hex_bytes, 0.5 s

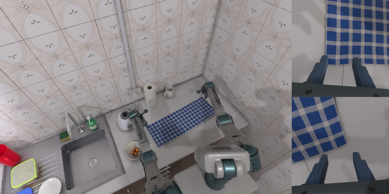R 470 1310 1050, 5 96 28, -33 -25 91, 44. L -90 1306 743, 44 90 4, 41 -16 -90, 44. Camera 2236, -6 77 63, 100 8 0

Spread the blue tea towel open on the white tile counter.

7F57E47538138E2C0B91A7F98EF63B8AAA5280199A
